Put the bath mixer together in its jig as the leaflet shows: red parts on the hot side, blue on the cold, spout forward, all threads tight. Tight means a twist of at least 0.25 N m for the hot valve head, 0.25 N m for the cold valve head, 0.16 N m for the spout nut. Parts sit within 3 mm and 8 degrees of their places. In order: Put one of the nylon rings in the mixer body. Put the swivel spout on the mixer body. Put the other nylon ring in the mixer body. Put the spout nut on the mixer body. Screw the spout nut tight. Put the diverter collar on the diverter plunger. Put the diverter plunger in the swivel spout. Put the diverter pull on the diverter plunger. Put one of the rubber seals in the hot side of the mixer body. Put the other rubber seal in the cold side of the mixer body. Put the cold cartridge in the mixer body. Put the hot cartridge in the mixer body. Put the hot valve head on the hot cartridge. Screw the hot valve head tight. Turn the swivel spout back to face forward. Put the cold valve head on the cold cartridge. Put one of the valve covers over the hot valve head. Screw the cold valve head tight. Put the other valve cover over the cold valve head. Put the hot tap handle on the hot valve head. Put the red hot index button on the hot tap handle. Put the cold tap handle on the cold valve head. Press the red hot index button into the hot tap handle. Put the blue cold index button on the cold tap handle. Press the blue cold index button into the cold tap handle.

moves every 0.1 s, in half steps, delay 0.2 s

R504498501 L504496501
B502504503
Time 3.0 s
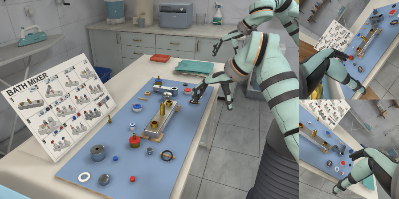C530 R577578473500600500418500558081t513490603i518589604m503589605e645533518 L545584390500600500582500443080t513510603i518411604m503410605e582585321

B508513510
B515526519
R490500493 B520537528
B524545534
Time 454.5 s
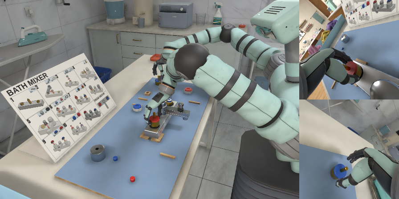C530 R509629545500600500450500587061t512502605i520576606m506576605e595567525 L501627433500600499576500565034t513484604i520438605m506436605e526549381

Lt501485497i499509499m500509498
Lt501487497i499508498m499508498
L503496497500518500500
L503496497500544500500i499508498
L503496497500558500500t500485497i499509499m500509498
L503496497500562500500t500483496i499510498
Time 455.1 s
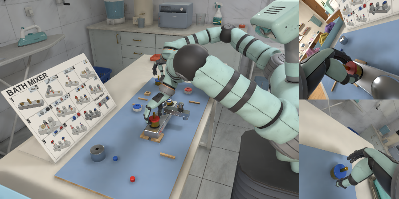C530 R509630545500600500450500587061t512502605i520576606m506576605e595567525 L501627433500600499582501557034t514484604i520438605m505436605e526549380

L503496497501562498500t500481495i499511498m500510497
L503496497501562498500
L503498497502562501500
L503496497502562501500t499482496
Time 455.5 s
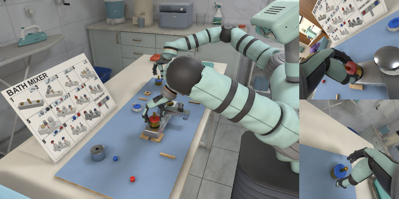C530 R509629545500600500450500587061t512502605i520576606m506576605e595567525 L502627433500600499599500513034t514483604i521438605m505436605e521552368

L503496497500562500500
L501498496500560500500
L501498496501562498500
L503498497501562498500
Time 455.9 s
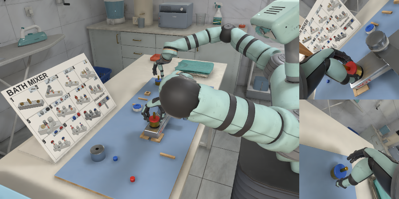C530 R509629545500600500450500587061t512502605i520576606m506576605e595567525 L502627432499600499594500467034t514484604i521438605m505436605e516559355

L501498496502562501500
L501498496502562501500
L501498496501562498500
L501498496501562498500
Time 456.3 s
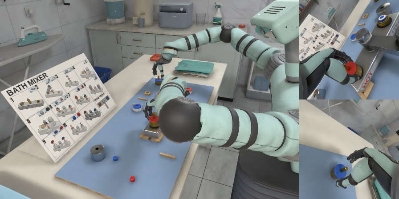C530 R509629545500600500450500587061t512502605i520576606m506576605e595567525 L502627432499600499569500427034t513484604i521439605m505436605e515566343

L501498496500562500500
L499498496500562500500
L499498496501560498500
L499498498501560498500
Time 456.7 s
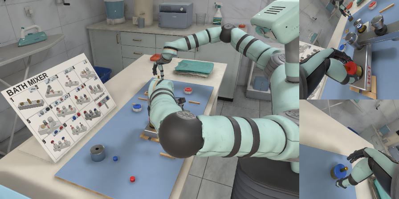C530 R509629545500600500450500587061t512502605i520576606m506576605e595567525 L502627431499600499528500404033t513484604i521438605m505436605e515571337

L499498498500562500500
L499498496500562500500
L499500498501562498500
L499498498501562498500
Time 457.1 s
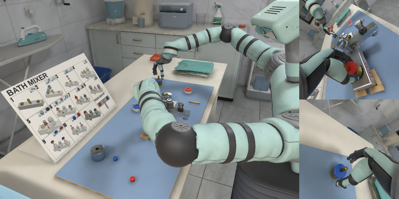C530 R509629545500600500450500587061t512502605i520576606m506576605e594567525 L502627430499600500482500402033t514484604i521438605m505436605e513578338

L499498498500562500500e490520549
L498500499500562500500
L500500500500562500500
L500498500500562500500t498482496i498510498m501509498
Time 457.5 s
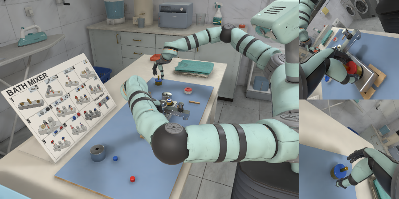C530 R509629545500600500450500587061t512502605i520576606m506576605e594567525 L501627430500600501434500425033t514484604i521438605m505437605e511585348

L500498500500542500500e498520549
L500500500500518500500
hold
hold
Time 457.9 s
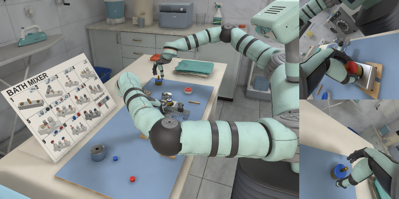C530 R509629545500600500450500587061t512502605i520576606m506576605e594567525 L501627430500600501414501448034t514484605i521438605m506436605e510587355

Lt498483496m500508498
Lt499492498i499504499m500504499
Lt500501500i500499500m500499500
Lt500501500
Lt500501500i500499500m500498500
Lt500502500i500498500m500498500
Lt500504500i500496500m500496500
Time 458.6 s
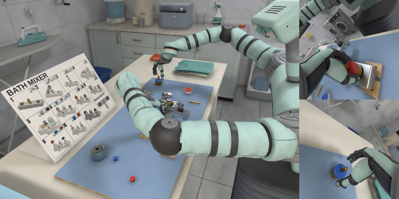C530 R509629545500600500450500587061t512502605i520576606m506576605e594567525 L500627430500600501414501449037t514485605i521436605m506435605e510588356

L502496499t499507500i499492500m500495500
Lt499505500i499494500m500497500
Lt499503500i499497500
hold
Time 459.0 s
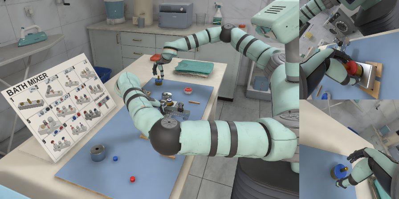C530 R509629545500600500450500587061t512502605i520576606m506576605e595567525 L500628431500600501414501449048t514491605i521430606m506430605e510588356

Lt499500500i500501500
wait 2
L503498497498458499500
L503496497498418499500
L505496497502404501500
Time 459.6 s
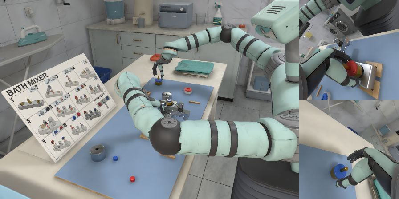C530 R509629545500600500450500587061t512502605i520576606m506576605e595567525 L500628431500600500416500445050t513492605i520429605m506430605e510588356

L505496497502404501500
L502496499502404501500
L502496501502404501500e514450467
L504496501502404501500
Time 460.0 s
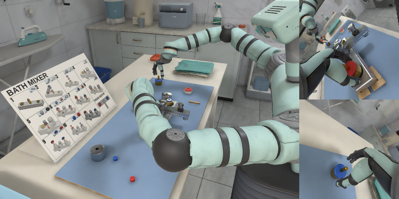C530 R509629545500600500450500587061t512502605i520576606m506576605e595567525 L501628430499600499474499403050t513492605i520430605m506430605e512584341

L504494501502404501500
L504496501502404501500
L502496501502404501500
L501496502499404502500
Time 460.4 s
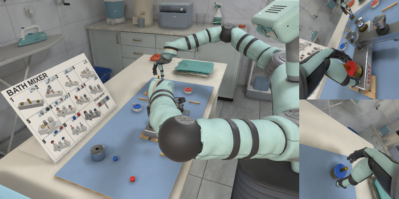C530 R509629545500600500450500587061t512502605i520576606m506576605e594567525 L502628431500600499545499411050t513492605i520430605m506430605e515573337

L501496502499404502500
Re496504499 L503496503499404502500e508454592
L502494501499402502500
L500494500498402501500
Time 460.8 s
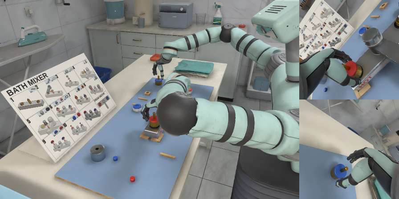C530 R509629545500600500450500587061t512502605i520576606m506576605e594567525 L502628432501600500596499472050t513492605i520430605m506430605e515563353

L501494498498404501500
L501496498498404501500
L501496498498410501500e548464598
L502494499498444501500
